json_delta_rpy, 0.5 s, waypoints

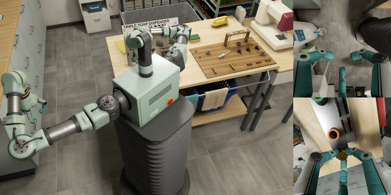R 420 -305 131, 1 0 -100, -9 100 0, 21, tips 0 -18 146, 18 6 146, -13 13 146. L 321 460 314, 0 0 -100, 0 -100 0, 44, tips 0 30 132, 26 -15 133, -26 -15 133. Base. Camera -606 554 1231, 51 -44 -74, -69 -72 -4

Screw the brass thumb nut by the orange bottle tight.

{"right": {"position": {"x": -1.2, "y": -1.7, "z": -0.1}, "rotation": {"roll": -0.1, "pitch": 0.1, "yaw": -3.9}, "grip": 0.02, "thumb": {"thumb_x": 0.0, "thumb_y": 19.9, "thumb_z": -10.1}, "index": {"index_x": -27.9, "index_y": -8.0, "index_z": -16.0}, "middle": {"middle_x": 17.6, "middle_y": -21.2, "middle_z": -14.1}}, "left": {"position": {"x": -0.6, "y": -0.6, "z": 0.4}, "thumb": {"thumb_x": 0.0, "thumb_y": -0.5, "thumb_z": 0.0}, "index": {"index_x": 0.0, "index_y": -0.1, "index_z": -0.1}, "middle": {"middle_x": -0.1, "middle_y": 0.0, "middle_z": -0.1}}, "base": {"forward": 0.1, "left": 0.2, "turn_left": 0.0}}
